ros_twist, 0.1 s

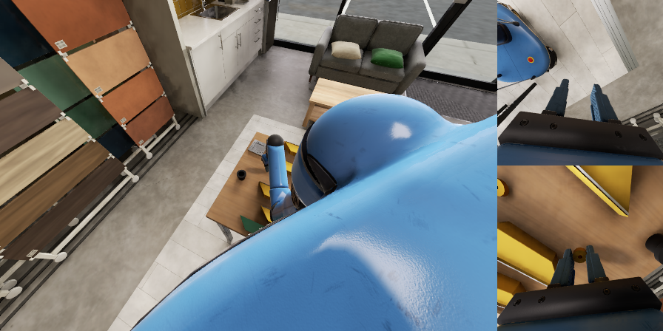R 378 -463 58, 0 0 -100, 36 93 0, 24. L 90 532 31, 0 0 -100, 38 93 0, 40. Base. Camera 83 -46 854, 41 -36 -84, -66 -75 0

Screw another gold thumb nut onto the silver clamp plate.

right_twist: {linear: {x: -0.030, y: -0.020, z: 0.018}, angular: {x: 0.00, y: 0.01, z: 0.09}}
right_gripper: {position: 0.000}
left_twist: {linear: {x: 0.000, y: 0.000, z: 0.000}, angular: {x: 0.00, y: 0.00, z: 0.00}}
left_gripper: {position: 0.040}
cmd_vel: {linear: {x: 0.000, y: 0.000}, angular: {z: 0.00}}
